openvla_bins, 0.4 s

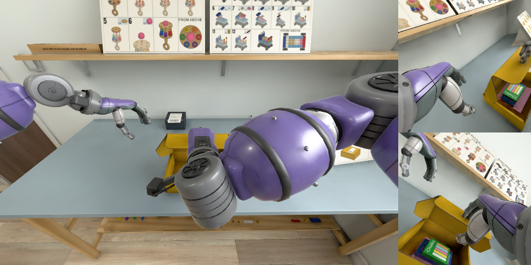R -7 54 401, -1 38 92, 0 -92 38, 47, tips 15 17 124, 21 77 125, 4 80 126, -13 78 122. L -206 -15 459, 31 75 59, -42 66 -63, 62, tips 15 -8 125, 21 -85 125, 4 -86 125, -13 -86 122. Base. Head 0 36. Camera 478, 0 -81 -58

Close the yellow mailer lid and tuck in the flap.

128 135 132 105 128 130 150 128 125 128 128 132 128 128 131 128 128 131 128 128 128 128 128 128 128 166 128 128 128 128 128 128 128 128 128 128 128 128 128 128 128 128 128
